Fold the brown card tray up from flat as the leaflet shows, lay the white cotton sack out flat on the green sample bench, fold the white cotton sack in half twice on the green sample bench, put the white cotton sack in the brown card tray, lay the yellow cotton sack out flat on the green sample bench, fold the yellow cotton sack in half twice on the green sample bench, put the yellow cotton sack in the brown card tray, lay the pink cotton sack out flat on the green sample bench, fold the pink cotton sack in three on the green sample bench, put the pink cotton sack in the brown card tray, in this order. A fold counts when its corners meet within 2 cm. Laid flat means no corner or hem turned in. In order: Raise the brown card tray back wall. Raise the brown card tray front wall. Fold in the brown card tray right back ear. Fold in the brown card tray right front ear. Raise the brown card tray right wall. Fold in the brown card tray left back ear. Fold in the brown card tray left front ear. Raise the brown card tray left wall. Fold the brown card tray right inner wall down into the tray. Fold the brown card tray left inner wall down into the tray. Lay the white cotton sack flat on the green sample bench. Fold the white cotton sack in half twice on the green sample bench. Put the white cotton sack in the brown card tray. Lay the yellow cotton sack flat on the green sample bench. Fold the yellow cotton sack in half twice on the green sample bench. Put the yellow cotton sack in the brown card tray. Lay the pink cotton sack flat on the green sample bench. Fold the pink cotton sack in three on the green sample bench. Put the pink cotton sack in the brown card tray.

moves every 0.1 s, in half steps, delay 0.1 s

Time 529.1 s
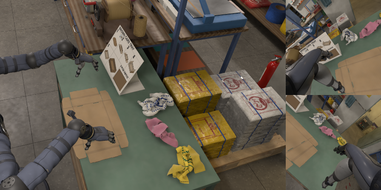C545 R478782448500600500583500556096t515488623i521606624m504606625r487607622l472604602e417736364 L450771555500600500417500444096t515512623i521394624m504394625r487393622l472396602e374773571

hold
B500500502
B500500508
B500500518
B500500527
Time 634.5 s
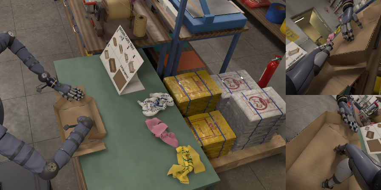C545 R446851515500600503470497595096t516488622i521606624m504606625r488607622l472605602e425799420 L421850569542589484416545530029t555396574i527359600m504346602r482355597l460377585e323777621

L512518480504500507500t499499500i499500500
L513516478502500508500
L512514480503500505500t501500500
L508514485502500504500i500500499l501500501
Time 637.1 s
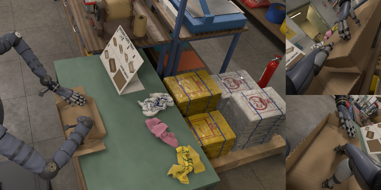C545 R446851515500600503470497595096t516488622i521606624m504606626r488607622l472605602e425799420 L423854564537592487413539529029t556396575i526359601m504346602r483356597l458377584e333776620

Lr496502502l511494489
Ll511494489
Lt501500500l512494489
Lt501500500l512494489
Lr495502503l512494489
Lt501500500l512494489
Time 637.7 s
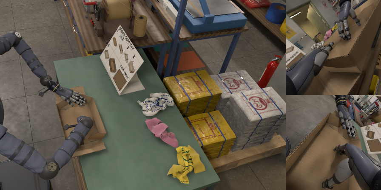C545 R446851515500600503470497595096t516488622i521606624m504607625r488607622l472605602e426799420 L423854564537592487413539529029t557396574i526359601m504346602r483356598l459376584e333776620

Rm500501502 Lr495502503l512494489
Lt500500499r495501502l513494489
Lt501500500l513494489
Lt499500500r495501501l513494489
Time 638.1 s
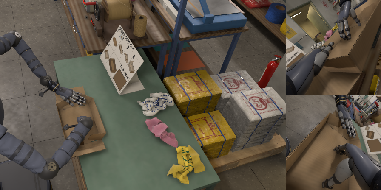C545 R446851515500600503470497595096t516488622i521606624m504606625r488607622l472605602e425799420 L423854564537592487413539528029t557396574i526359600m504346602r482354596l459376583e333776620

Lt499500500r495502502l513494489
L508500494r495502502l513494489
Rm499502501 L508490494501508497500t498500500l513494489
L508476494501508493500l513494489
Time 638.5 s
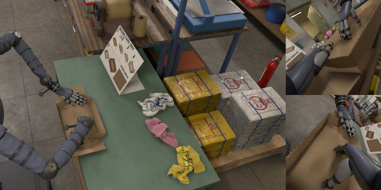C545 R446851515500600503470497595096t516488622i521606624m504606625r488607622l472605602e425799420 L423854564537592486412539528028t555396574i526359600m504346602r482354596l459375583e333776621

L510458497502512490500t500500501l513494489
Rm498502501 L510448502500518487500t500500501r495501500l514494489
L509460509499526489500t501500500l512495490
L504488521499534494500t501500500r502501501l497503504
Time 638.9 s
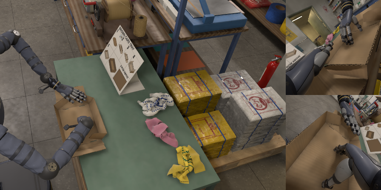C545 R446851515500600503470497595096t516488622i521606624m505607626r488607622l472605602e425799420 L424846564541590483416544532028t554396575i526359600m504346602r479356599l467372578e330774622

L506500529501538497500r503499499l494505507
L502508530500534500500r503499499l493505506e470552481
L505510518497524499500e493534486
Rm499501500 L506516508497516499500t501500500l498501500
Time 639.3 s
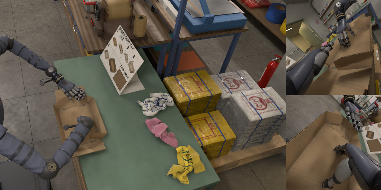C545 R446851515500600503470497595096t516489622i521606624m504607626r488607622l472605602e425799420 L424845568537589473428546552029t556396575i526359600m504346602r481356598l462377586e322783619

L505526502l499500500
L504530498t501500500l500501500
L499528494501500502500l500500499
Rm498500501 L496526488502500504500t499500500l500498497
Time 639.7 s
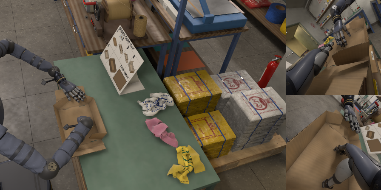C545 R446851515500600503470497595096t516488622i521606624m504607625r488607622l472605602e426798420 L424849569536588469432547557029t557396574i526359600m504346602r482355598l460379588e322789617

L496524484502500504500
L498526483503500505500l499497496
L501526484t501500500l499499497
L503522487t501500500i500500499l499500498
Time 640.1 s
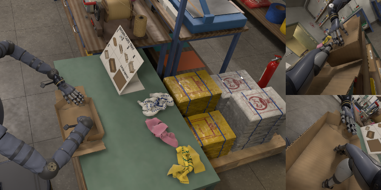C545 R446851515500600503470497595096t516488622i521606624m504607625r488607622l472605602e426798420 L423852566536589471432546557028t554396574i526359600m504346602r482355598l461377586e322790616

Rm499500502 L501518493502500504500t502501500l499503502
Lt502501500i500500499l499503502
Li501496495l498501499
Ll497500497
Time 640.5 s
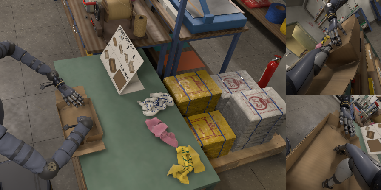C545 R446851515500600503470497595096t516488622i521606624m504607625r488607622l472605602e425798420 L422853564535589471432545558027t554396574i526362603m504346602r482355598l461377585e323790616

Lt502501500l497499496
Rm500500501
Ll499502500
L503510501t501500501i500497496l500501500
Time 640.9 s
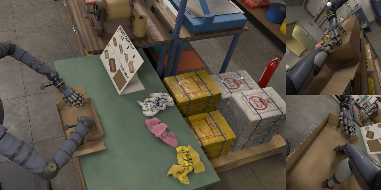C545 R446851515500600503470497595096t516488622i521606624m504607625r488607622l472605602e425799420 L423854564534590471432545558028t555396574i527360601m504346602r482355598l458375581e323790616

Lt502501501l500501501
Ll501500502
Lt502501500
Lt501501500l502501503
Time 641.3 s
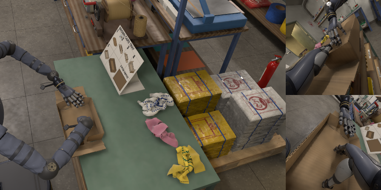C545 R446851515500600503470497595096t516488622i521606624m504607625r488607622l472605602e425799420 L422854564534590472431544558028t556396574i526360601m504346602r482355598l458376581e323790616

Lt500500501
Rm499499501 Ll501502503
Ll501502503
Ll500502503
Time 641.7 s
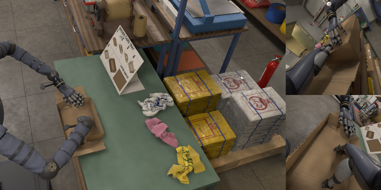C545 R446851515500600503470497595096t516488622i521606624m504607625r488607622l472605602e425799420 L423854564534590472432544558029t556396575i526360601m504346602r482355598l460375582e323790616

Ll500502504
Rm499499501 Lt500500499l500503504
hold
hold
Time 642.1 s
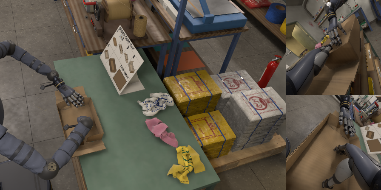C545 R446851515500600503470497595096t516488622i521606624m504607625r488607622l472605602e425799420 L422854564534590472432545558028t555396575i526360601m504346602r482355598l460375583e323790616

Lt500499500
Rm499499501 Lt501500500l499502503
Lt500500501
Lt501501501l499503503
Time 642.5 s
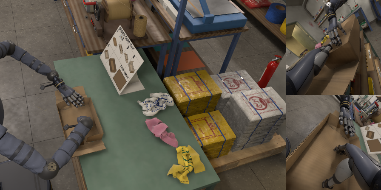C545 R446851515500600503470497595096t516488622i521606624m504607625r488607622l472605602e425798420 L422854564535589472432545558028t555396574i526360601m504346602r482355598l461376584e323790616

hold
Lt501501500l499503503
hold
hold
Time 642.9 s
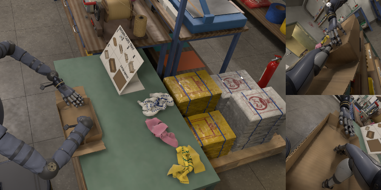C545 R446851515500600503470497595096t516488622i521606624m504607625r488607622l472605602e425798420 L422854564535589472432545558028t555396574i526360601m504346602r482355598l461379588e323790616

R498512496 Lt501500500l498500499
R498486496 Ll498500498
R501444497 Ll498500498
R504406498t499499501m501499500 Lt501500500l498499497
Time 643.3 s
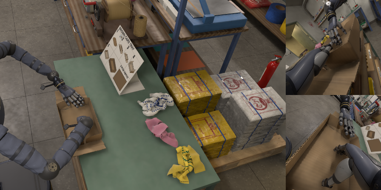C545 R445848515499600502470498595096t518491623i521606624m503606626r488607622l472605602e426798419 L423854564534589472432545558028t556396574i526360601m504346602r482355598l460379588e323790616

R503404489t497497500m501500499 Ll498499496
R511420474 Ll499498495
R523452443 Lt500501501l500498495
R533478416501498502500m500501500 Lt500501501l500497495
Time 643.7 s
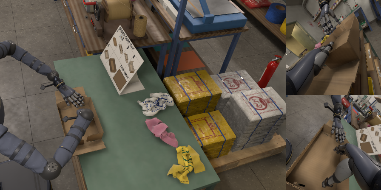C545 R447829510499600502470498595096t515489623i521606624m504606625r488607622l472605602e429791416 L423854564534590472432544558028t557396574i526360601m504346602r482355598l459378584e323790616

R535492401501496502500t500499500 Lt499500501l500496494
R537492400 Ll501500500
R537494400500498500500e480474438 Ll501501503
R538494402500498500500e480470443 Ll501502505
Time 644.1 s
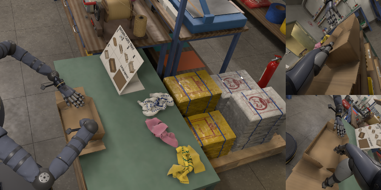C545 R455827489498600503469497595096t515487623i521606624m504607625r488607622l472605602e425787401 L423854564533590472431544558029t557396574i526359601m504346602r482355598l459375580e324790616

R537494400498496501500 Ll501502504
R537494400 Ll501502504
R538494402 Ll500501502
R538496402500498500500 Ll500502502
